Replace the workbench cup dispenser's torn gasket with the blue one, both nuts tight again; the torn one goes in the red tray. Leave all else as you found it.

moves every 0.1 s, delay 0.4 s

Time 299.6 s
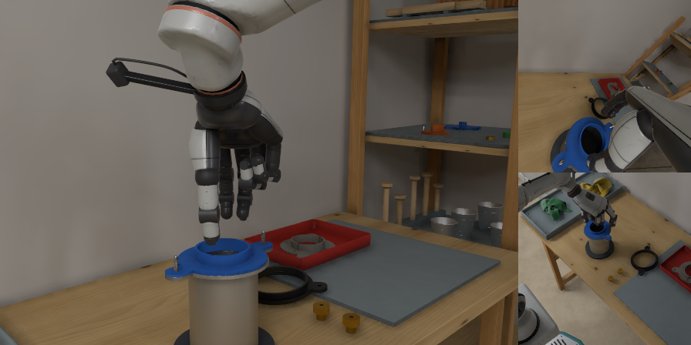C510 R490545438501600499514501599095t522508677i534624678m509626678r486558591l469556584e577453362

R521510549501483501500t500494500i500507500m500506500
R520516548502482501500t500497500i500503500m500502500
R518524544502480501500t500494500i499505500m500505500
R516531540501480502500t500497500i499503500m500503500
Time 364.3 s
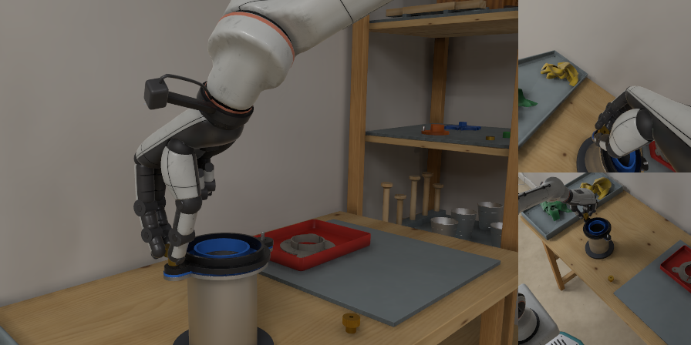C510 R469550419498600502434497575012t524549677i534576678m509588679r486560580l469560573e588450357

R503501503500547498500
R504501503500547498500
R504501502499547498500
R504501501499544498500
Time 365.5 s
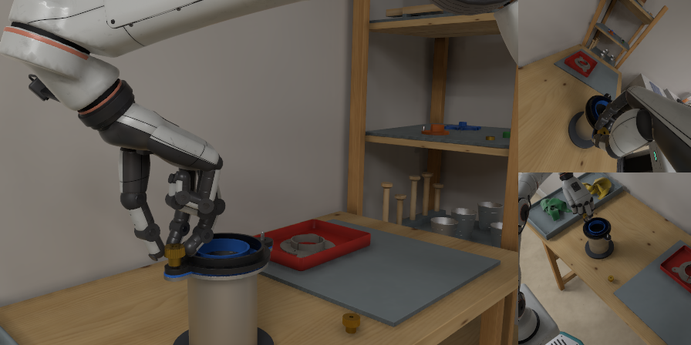C510 R475550417502600502576497566014t525546677i534575678m508587679r485561579l469560573e545470366

R503496498500454500500t495491499i500518499m500510499r500499505l500498504
R502498499500454501500t494490499i499518499m501507500r501496507l501497507
R502498499500454501500t497497500i499508500m501501500r500498508l500499505
R503498499500454501500t499502500i499500501r500499506l500501504
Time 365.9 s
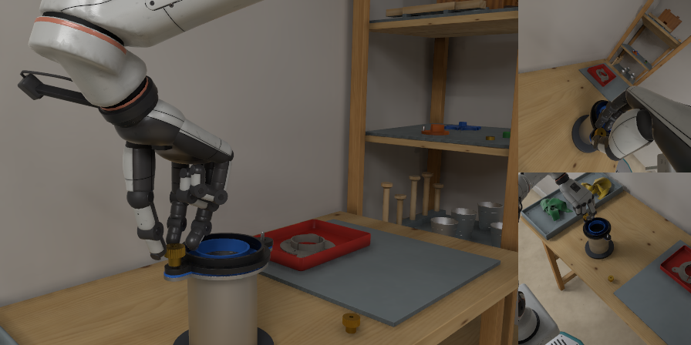C510 R475549419503600501541498591022t527542677i535581678m508590678r485561580l469560573e555462362

R503498499500458502500r500501505l501500502
R503498500500464502500r500500503l501500502
R503498500499469501500r500500503
R502498501499473501500l500499502
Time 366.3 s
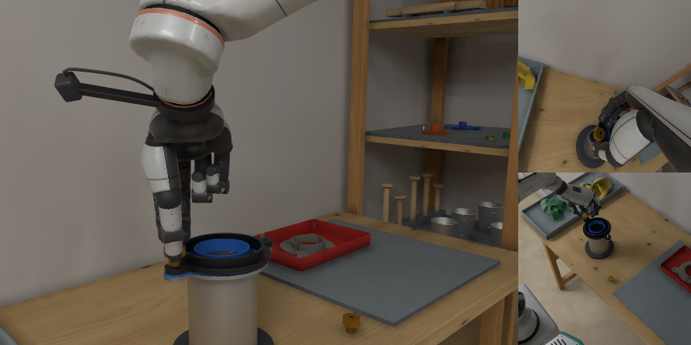C510 R472548420502600503473498596043t521534676i534598677m509597678r486557589l469557580e576453359

R502498502500477502500
R502498502500480502500l501499501
R502498501499481501500l501499501
R501498501499482501500
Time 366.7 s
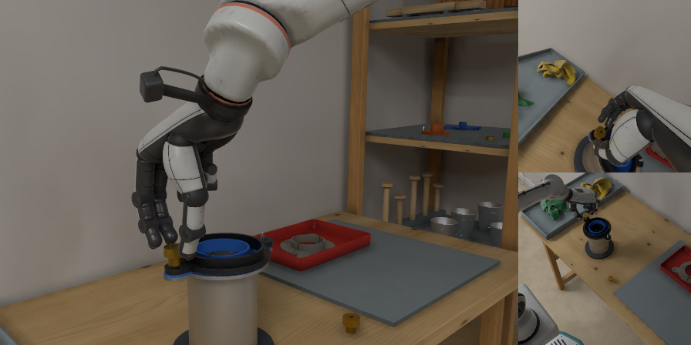C510 R470549420501600502428499569039t521536676i533596678m509597678r486557593l469557583e588450357

R501498501500483501500
R501499501500482501500
R501499501499481500500
R501499500499480500500
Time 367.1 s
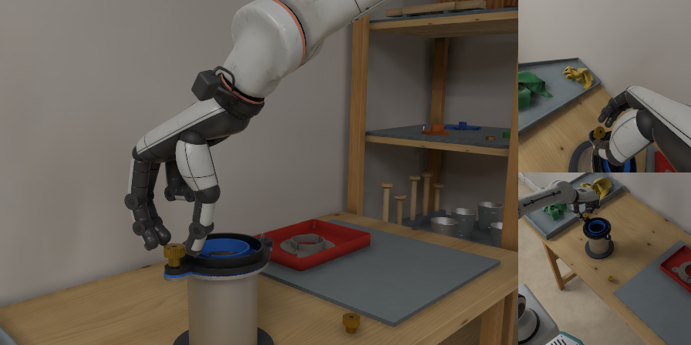C510 R469548419499600502411498545039t521536676i533596678m509597678r486557594l470555584e591449358

R501498500499478501500
R501498500499475501500
R500499501499472501500
R501499501499468500500
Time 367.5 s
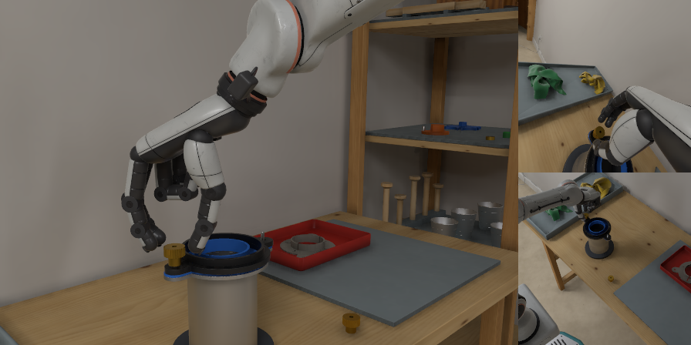C510 R468548419499600503402498519039t521536676i533596678m509597678r486557594l470555585e589450360

R501500501498464500500
R501502500498459500500
R500504500498455500500
R500504501498453500500
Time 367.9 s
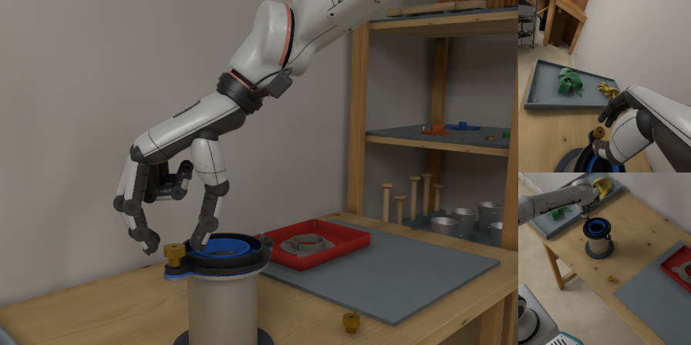C510 R467548417497600502402498481039t521536676i533596678m509597678r486557594l470555585e585451365

R500504501498456499500t500503500i500495500m500496500
R500503500498464499500
R500501500499475499500t500503500i500495500m500496500
R501500500499488499500t500503500i500495500m500495500
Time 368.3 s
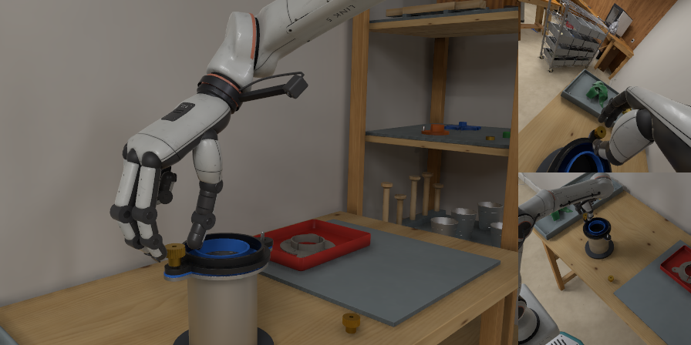C510 R467549414497600500432498427039t521536676i533596678m509597678r486557594l470555585e572457377

Ri500495500
Rt500503500i500495500m500495500
Rt500503500i500494499m500495500
Rt500503500i500494499m500495500
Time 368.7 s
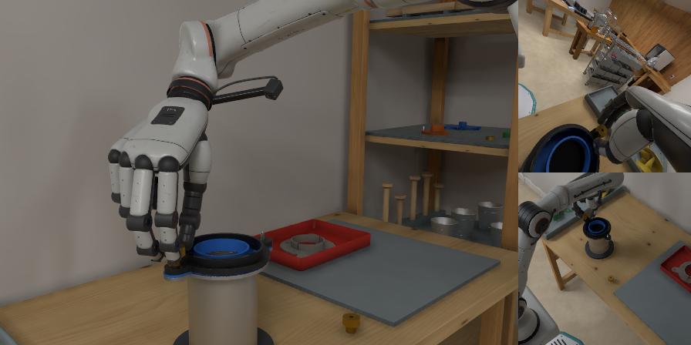C510 R468550413497600499472498404031t522540676i534591678m509592678r486557594l469555585e559468387

R501501500t500504500i500497500m500499500
Ri499500500
Rt500504501m500501500
Rt500504500
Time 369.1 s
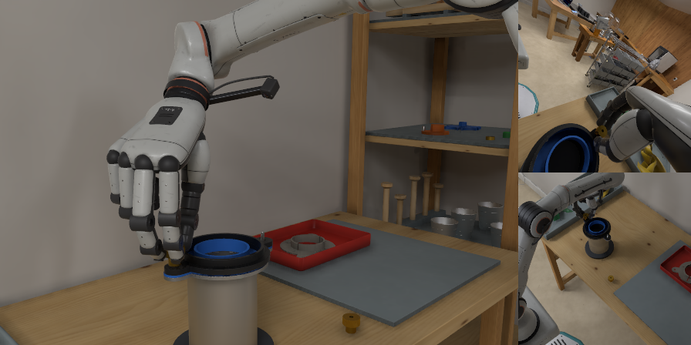C510 R468550412498600498473498404022t522543676i534585678m509586678r486557594l470555585e557469388

R501501499499504500500t500501499i500497499m500497499
R501501499499514500500t501510497i499491498m499492497r500500497l500501497
R502500499500525501500t502520493i498487496m499488495r500500496l501501496
R503500499500536501500t504525492i497486495m499488494r500500496
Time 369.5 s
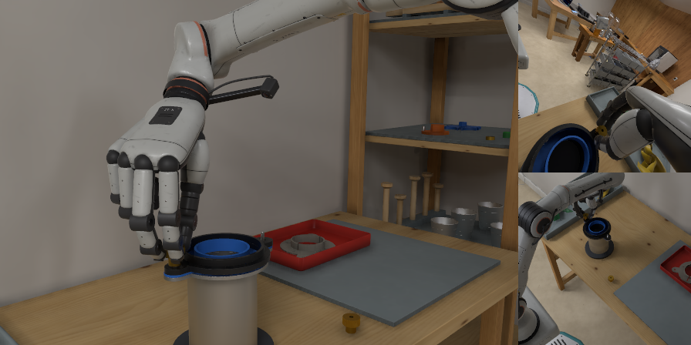C510 R468550412498600498473498404019t522546677i534586678m509587678r486557594l470555585e557469388

R503500500500543502500m500488495r500500496l501501496
R503499499500547502500m500494498r500500496
R502499498501546502500i498488496r500501496l500501497
R502499498501541502500r500501496l500501497
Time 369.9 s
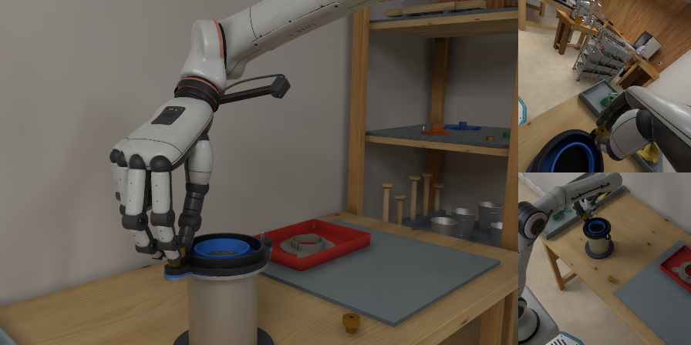C510 R467550413499600499449498414013t520548675i534582678m508583677r486557591l470556581e562465385

R502499498501536502500
R502500498501530501500r500501496l500501497
R501500498501526501500
R501500498502523500500t505521493i496486495r499501497l500501497
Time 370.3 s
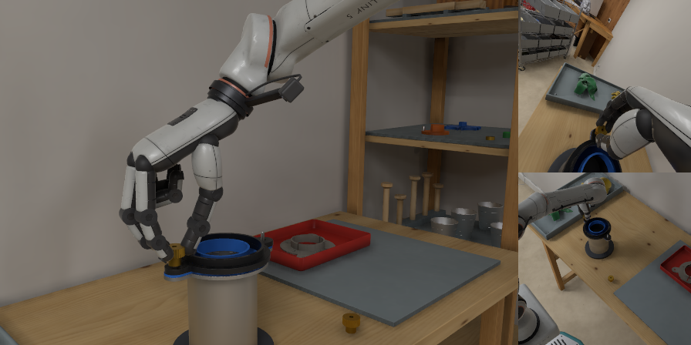C510 R467551417499600499406498465011t520550675i535582678m508581676r486558586l470557577e577454373

R501500498502521500500
R501500498501519500500r499502498l500501499
R501500498500518500500
R501500498501517500500
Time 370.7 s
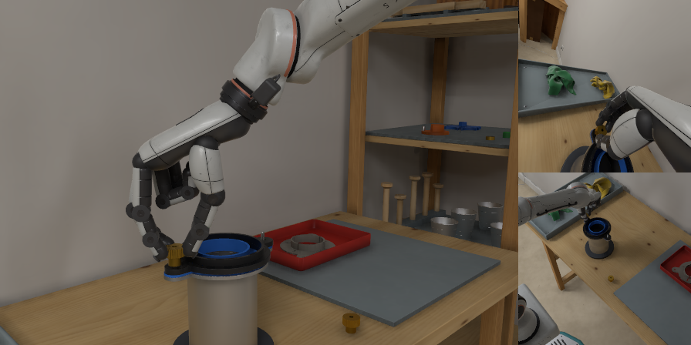C510 R468551418498600500400498509013t520549676i535584678m508582677r486559582l470559574e586450363

R501500498501517500500
R501500498501517500500
R501501498500518500500i495483494r500501499
R500500498500519499500
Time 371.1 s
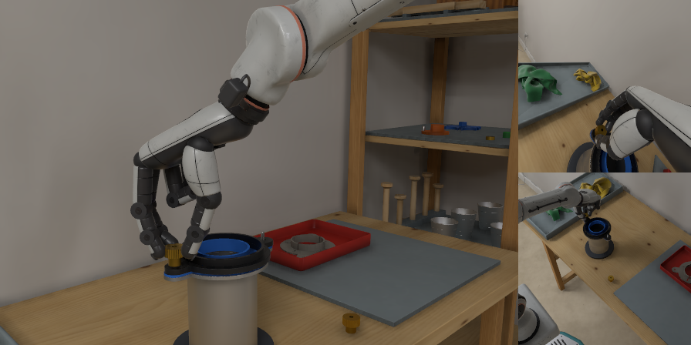C510 R469550419498600501407498536015t521548676i535585679m508583677r485560580l469560572e590449359

R500500498500521499500
R500500498501525499500
R500500499501529499500
R500500499501535499500
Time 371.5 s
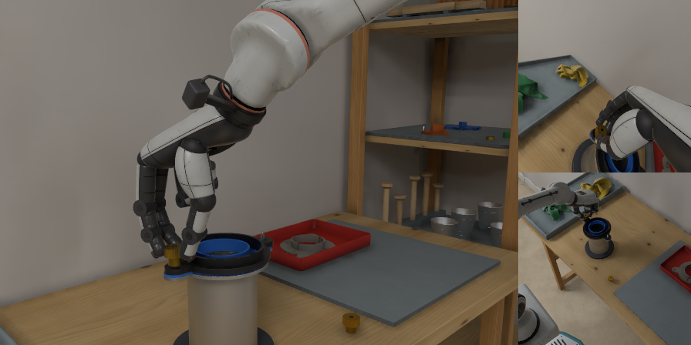C510 R470550420498600502419497559015t521548676i535586679m508583677r486561579l469560572e591449358

R500500499500541499500
R499500500500545499500
R499500500500546499500
R499500500500545498500t505523492i496482493m501493497
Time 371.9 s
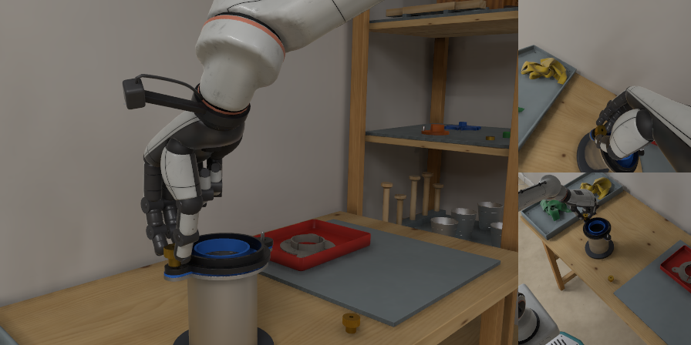C510 R472550420499600502449498586016t521548676i535586679m508583677r486561579l469560572e587450357

R499500501500546498500
R500500501500546499500
R500500501499540499500
R500500501499532499500t505521494i497485495m500494498
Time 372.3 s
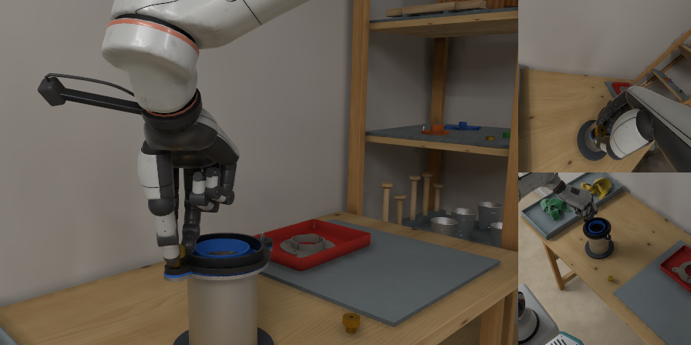C510 R474550418500600502513498599016t521547676i534586679m508583677r486561579l469560572e570454359

R500500501499518499500t502509498i498494498m500497499
R501499501t500499500i499500500m500500499
R501497501500493500500t500499500i500501500m500501500
R502495501500480500500t500499500i500502500m500502500
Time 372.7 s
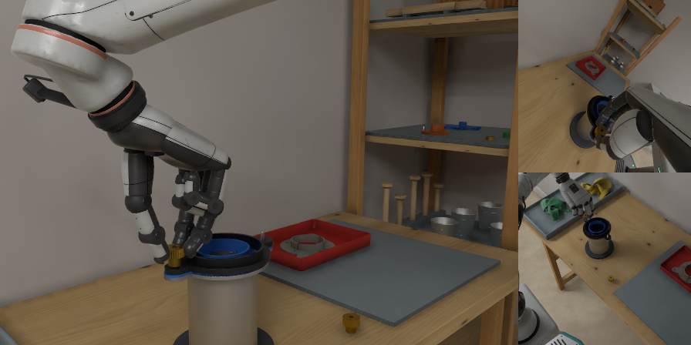C510 R476550416502600501568498573016t521547676i535585678m509583677r486561579l469560572e550466363

R502493501500467500500t501499500i500502500m500502500
R502492501500459500500t501496500i500505500m500504500r500500501l500500501
R502494499500455501500t501493499i499507499m501508500r500499502l500500504
R502496498500454501500r500497509l501497507
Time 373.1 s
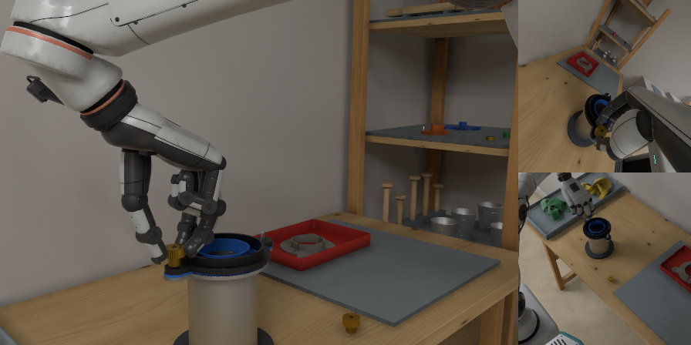C510 R476550416503600501570497572020t520544676i535587679m508585678r486561579l469560572e546469365

R503498498500454501500t500498500r500498506l501496508
R503498499500454501500t500501500r500496506
R503498500500456502500r500498505l500500502
R503498500500461502500t500501500i500499500l501500503
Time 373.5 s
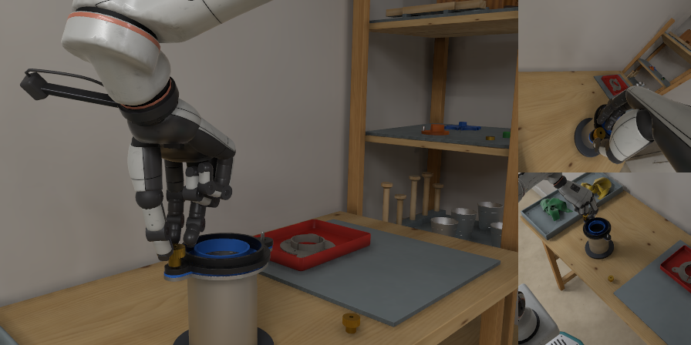C510 R474548419503600502516498599033t521538676i534593678m509592677r486560581l468559575e563458360

R503498500499467502500
R502498500499472502500r500501502
R501498501500475502500r500501502l501500501
R501498501500478502500
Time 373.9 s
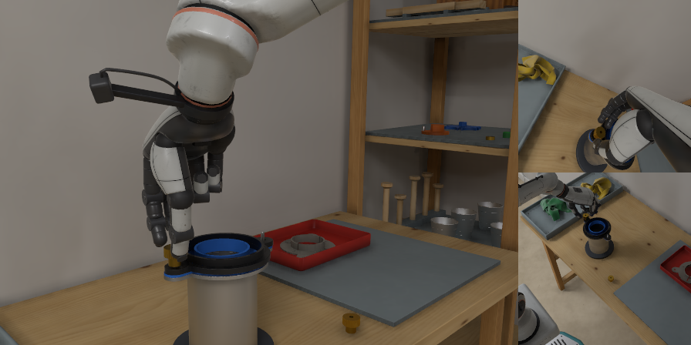C510 R471549420502600503450498587035t522538676i534595678m509594678r486556590l469556582e582451358

R502498501499481501500
R502498501499483501500
R502498501499483501500
R502499501499482501500
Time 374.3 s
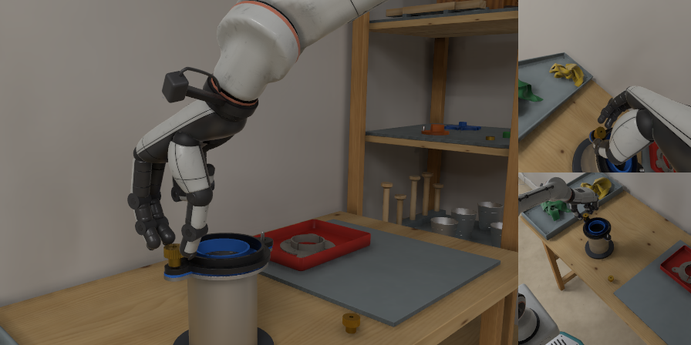C510 R469548419500600503419498559034t522538676i534594678m509594678r486557593l470556584e590449357

R502499501499482501500
R501499501499481501500
R501499501499480500500
R500499500499477501500
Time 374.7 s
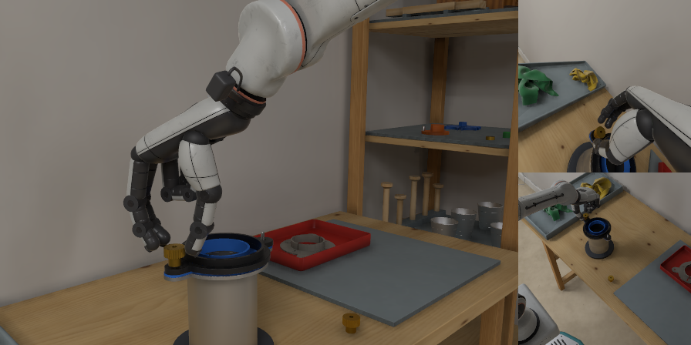C510 R468548419499600503407498536034t522538676i534594678m509594678r486557593l470556584e591449358

R500499500499475501500
R501498501499471500500
R501498501499467500500
R501500501498463500500
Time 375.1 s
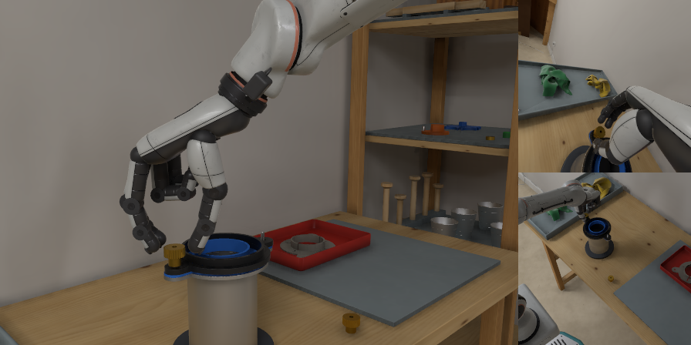C510 R467548418498600502400498507034t522538676i534594678m509594678r486557593l470556584e588450361

R501503500498458500500
R500504500498454500500
R500505501498453499500
R500504501498459499500t500504500i500496500m500496500
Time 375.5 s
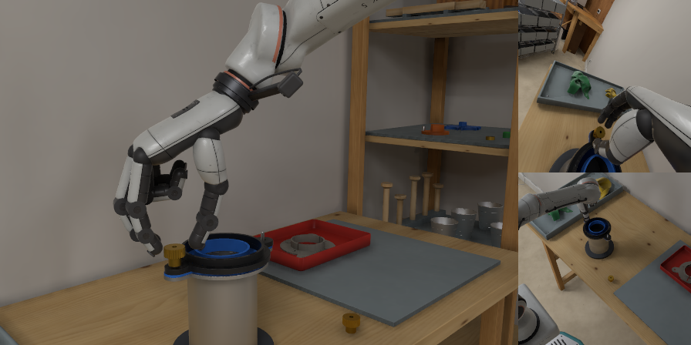C510 R467548416497600502407498463034t522538676i534594678m509594678r486557593l470556584e581452368

R500502500498468499500
R501500499498480498500i500496500m500496500
R500501499499492498500t499503500i500496500m500496500
Ri500496500m500496500
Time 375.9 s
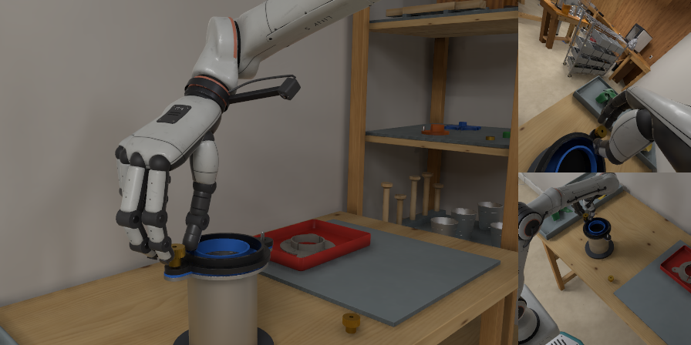C510 R467550413496600500451498413034t522538676i534594678m509594678r486557593l470556584e566462382

Rt500503500i500496500m500496500
Rt500503500i500495500m500495500
Rt500504500i500495500m500495500
Rt500502500i499499500m500499500
